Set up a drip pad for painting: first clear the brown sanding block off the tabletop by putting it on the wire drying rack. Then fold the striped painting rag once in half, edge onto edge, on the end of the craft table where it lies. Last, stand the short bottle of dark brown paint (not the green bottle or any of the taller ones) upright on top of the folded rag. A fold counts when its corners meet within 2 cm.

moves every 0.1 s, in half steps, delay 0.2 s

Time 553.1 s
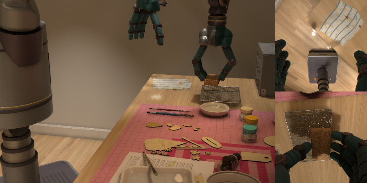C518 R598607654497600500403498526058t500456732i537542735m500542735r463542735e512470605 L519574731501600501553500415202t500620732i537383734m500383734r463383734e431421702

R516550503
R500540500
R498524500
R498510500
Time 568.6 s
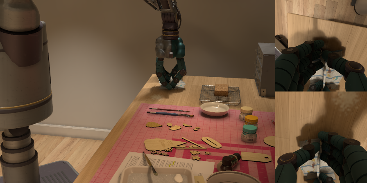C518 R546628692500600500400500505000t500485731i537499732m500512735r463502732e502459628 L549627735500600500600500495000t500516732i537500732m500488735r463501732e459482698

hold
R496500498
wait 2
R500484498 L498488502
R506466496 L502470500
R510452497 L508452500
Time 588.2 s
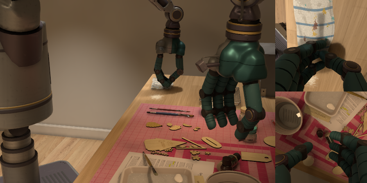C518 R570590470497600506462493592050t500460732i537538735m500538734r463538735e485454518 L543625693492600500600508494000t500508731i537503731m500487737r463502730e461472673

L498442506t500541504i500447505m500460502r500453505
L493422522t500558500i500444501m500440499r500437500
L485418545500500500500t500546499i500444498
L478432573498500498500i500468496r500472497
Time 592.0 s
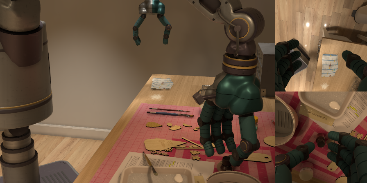C518 R568613469497600506463493593039t500466731i537532734m500533734r463532734e489468515 L525583766500600499600500495130t500581732i537423735m500423735r463422735e442443713

hold
Rr500501500
hold
hold
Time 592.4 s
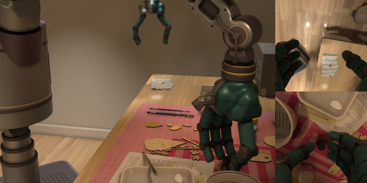C518 R569615470498600506463494593039t500465732i537533734m500533734r463533734e489469515 L525583766500600499600500495130t500581732i537423735m500423735r463422735e442443713

Rt500505500i500496500m500495500r500495500
hold
Rt500505500i500496500m500495500
Rt500505500i500496500m500495500r500495500
Rt500505500i500496500m500495500r500495500
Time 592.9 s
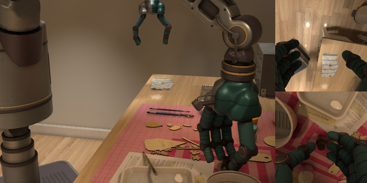C518 R569615470498600506463494593031t500469732i537529734m500528734r463529734e489469515 L525583766500600499600500495130t500581732i537423735m500423735r463422735e442443713

Rt500505500i500496500m500495500r500495500
Rt500505500i500496500m500495500r500495500
Rt500501500i500496500m500499500r500495500
Ri500496500r500495500
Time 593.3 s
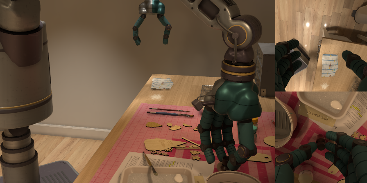C518 R569615470498600506463494593022t500474732i537525734m500524735r463523734e489469515 L525583766500600499600500495130t500581732i537423735m500423735r463422735e442443713

Ri500496500m500500499r500495500
Rt500500499i500496500r500495500
Ri500496500r500495500
Ri500496500r500495500
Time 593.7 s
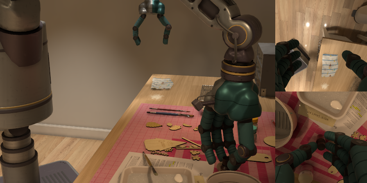C518 R569615470498600506463494593023t500474732i537520734m500525735r463517735e489469515 L525583766500600499600500495130t500581732i537423735m500423735r463422735e442443713

Ri500496500r500495500
Ri500496500r500495500
Ri500496500r500496500
Ri500496500
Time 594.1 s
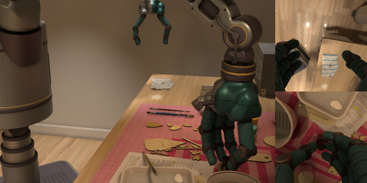C518 R569615470498600506463494593023t500473732i537515734m500525734r463512735e489469515 L525583766500600499600500495130t500581732i537423735m500423735r463422735e442443713

Ri500495500
Ri500499500
Rt500503499r500499499
Rt500505498i500500499m500497499r500497499
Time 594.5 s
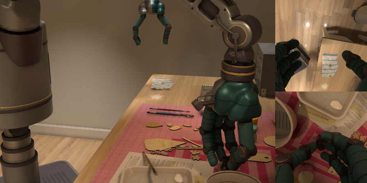C518 R569615470498600506463494593023t500473732i537511734m500525734r463509735e489469515 L525583766500600499600500495130t500581732i537423735m500423735r463422735e442443713

Rt500507498i500498499m500496499r500496499
Rr500497499
Rm500495498
Ri500499499m500494498r500499499
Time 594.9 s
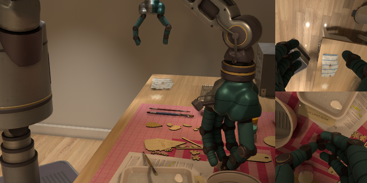C518 R569615470498600506463494593021t500476731i537510734m500525735r463506733e489469515 L525583766500600499600500495130t500581732i537423735m500423735r463422735e442443713

Rm500493498r500499500
Ri500499500
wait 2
R496494500t500505499
Rr500499500
hold
R498494502
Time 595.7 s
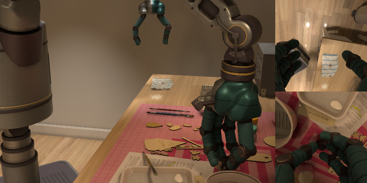C518 R568615469498600506463494593020t500477731i537509733m500525735r463505733e489468515 L525583766500600499600500495130t500581732i537423735m500423735r463422735e442443713

hold
hold
R496470500
R496444502
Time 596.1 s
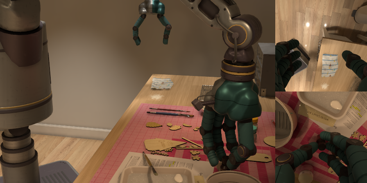C518 R569615470498600506463494593020t500477731i537509733m500525735r463504733e489468515 L525583766500600499600500495130t500581732i537423735m500423735r463422735e442443713

R498412502t500505498i500499500m500492498r500499500
R495398510e495448520
R490404535 L496498500500500498500
R484426565
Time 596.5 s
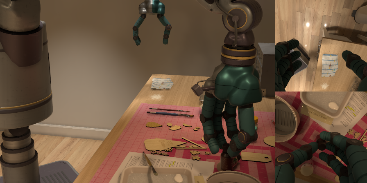C518 R568600470499600506463495593020t500477731i537508733m500525735r463503733e486456517 L525583766500600499600500495130t500581732i537423735m500423735r463422735e442444713

R479456591
R474482601
R472496607
R472496609
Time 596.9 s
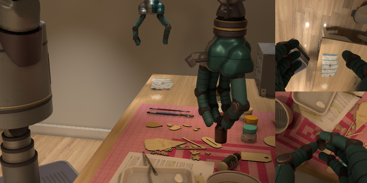C518 R565590487500600505463495593020t500477731i537508733m500525735r463503733e482439525 L525583766500600499600500495130t500581732i537423735m500423735r463422735e442443713

R474492609
R474494609
R474494609
R474496609
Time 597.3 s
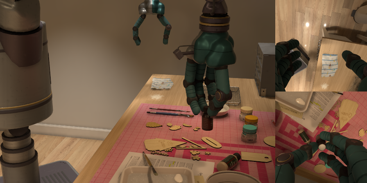C518 R559590510500600505463495593020t500477731i537508733m500525735r463503733e480428534 L525583766500600499600500495130t500581732i537423735m500423735r463422735e442443713

R474494607 L498496500
R472496607
R472494607
R474496609
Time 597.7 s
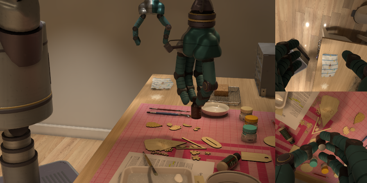C518 R554590533499600505463495593020t500477731i537508733m500525735r463503733e479421542 L525583766500600499600500495130t500581732i537423735m500423735r463422735e442443713

R474496609
R474494607
R472494607i500499500m500491497e511488551
R472496607
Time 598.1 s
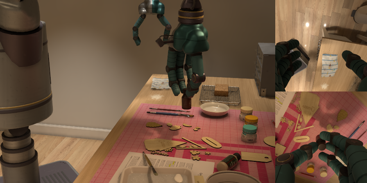C518 R549590556499600505463495593020t500477731i537508733m500525735r463503733e478416551 L525583766500600499600500495130t500581732i537423735m500423735r463422735e442443713

R476496609
R476496609
R478496609
R480496607
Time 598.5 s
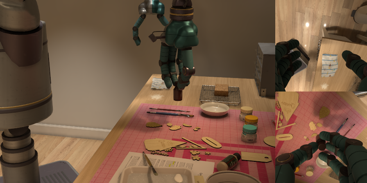C518 R544590579499600505463495593020t500477731i537507733m500525735r463503733e479412562 L525583766500600499600500495130t500581732i537423735m500423735r463422735e442443713

R484496609
R488496609
R490498610
R492498610
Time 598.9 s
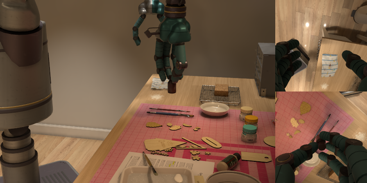C518 R540590602498600505463494593020t500477731i537507733m500525735r463503733e481411574 L525583766500600499600499495130t500581732i537423735m500423735r463422735e442443713

R496498610
R498498610
R498498610e514518573
R498498610
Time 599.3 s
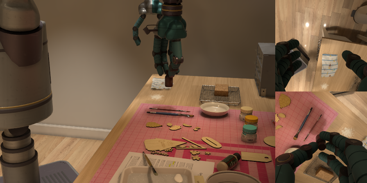C518 R540591626498600505463494593020t500477731i537507733m500525735r463503733e483413588 L525583766501600499600499495130t500581732i537423735m500423735r463422735e442443713

R498498610
R498498610
R498498610
R498500610
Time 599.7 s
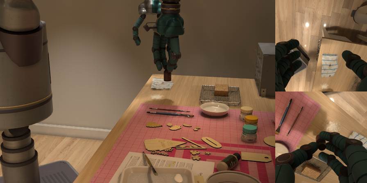C518 R540591649498600505463494593020t500477731i537507733m500525735r463503733e484417603 L525583766501600499600499495130t500581732i537423735m500423735r463422735e442443713

R500498610
R498498610
R498498610
R498500608
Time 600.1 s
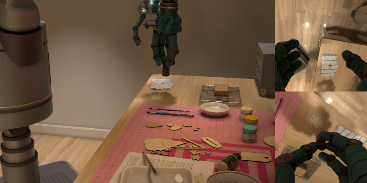C518 R540592673497600505463494593020t500477731i537507733m500525735r463503733e485422617 L525583766501600499600499495130t500581732i537423735m500423735r463422735e442442713

R498500608
R498500610
R500500608e494544576
R500504606e494548574
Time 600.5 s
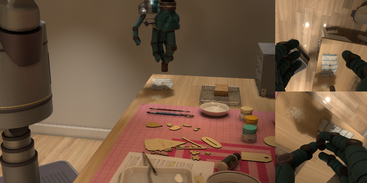C518 R540593697497600505463494593020t500477731i537507733m500525735r463503733e485429632 L525583766501600499600499495130t500581732i537423735m500423735r463422735e442442713

R499524586e500556560
R498546560e509562549
R498566528
R500570508
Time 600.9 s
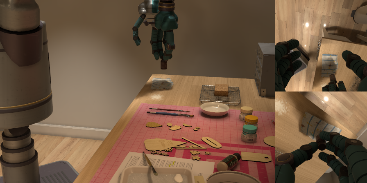C518 R539598715497600504463495593020t500477731i537507733m500525735r463503733e484440646 L525583766501600499600499495130t500581732i537423735m500423735r463422735e442442712

R498564496
R498548496
R500524496t500504499m500490497
R498506496
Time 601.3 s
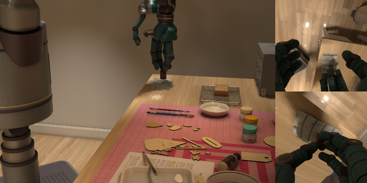C518 R540612717497600505463494593020t500477731i537507733m500525735r463503733e487449649 L525583767501600499600499495130t500581732i537423735m500423735r463422735e442442713

hold
hold
hold
hold
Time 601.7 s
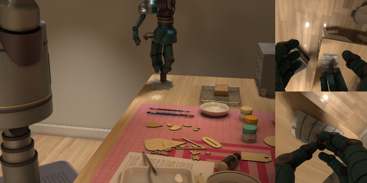C518 R539613717498600506463494593020t500476732i537507733m500524735r463503733e487449649 L525583766500600499600500495130t500581732i537423735m500423735r463422735e442442713

R500498496
hold
hold
R498496498
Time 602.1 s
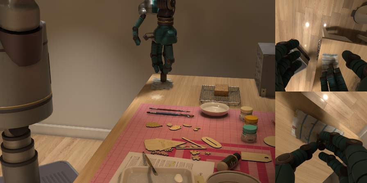C518 R540613717498600506463494593020t500476732i537507733m500524735r463503733e487450649 L525583766500600499600500495130t500581732i537423735m500423735r463422735e442442713

hold
hold
hold
R498500500
R498504500
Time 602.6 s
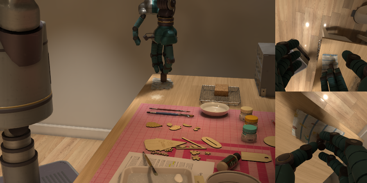C518 R540613716498600506463494593020t500476732i537507733m500524735r463503733e487449649 L525583766500600499600500495130t500581732i537423735m500423735r463422735e442442713

R498506498
R498506498
R498506498
R498506500
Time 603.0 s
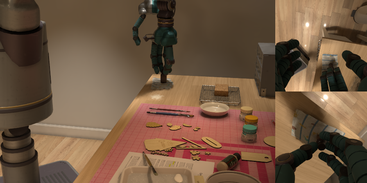C518 R540615716498600506463494593020t500476732i537507733m500524735r463503733e488451649 L525583766500600499600500495130t500581732i537423735m500423735r463422735e442442713

R498494498
hold
hold
hold
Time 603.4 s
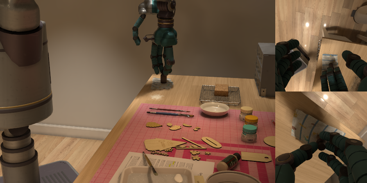C518 R540615716498600506463494593020t500476732i537507733m500524735r463503733e488451649 L525583766500600499600500495130t500581732i537423735m500423735r463422735e442442713

R498496500
hold
Rt500504499m500494498
Rt500501500m500499500
Rt500499500i500501500m500501500r500501500
Rt500498500i500502500m500502500r500502500
